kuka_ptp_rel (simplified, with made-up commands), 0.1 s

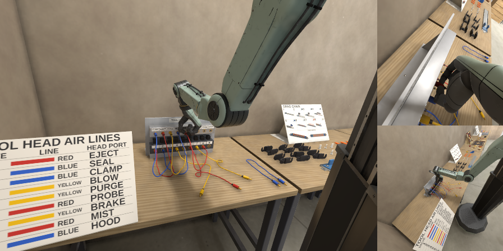R joints 38 20 79 -18 -97 103, 489 -378 141, 34 13 -93, -71 -61 -35, 0, tips 22 43 128, 25 68 130, 8 54 76, -13 51 67. Torso joints 831. Base. Camera 103 386 491, 41 -85 -32, -89 -45 6

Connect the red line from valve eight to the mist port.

PTP_REL {A1 0.01, A2 0.24, A3 -0.39, A4 0.00, A5 0.14, A6 0.04}
GRIP(0.1)
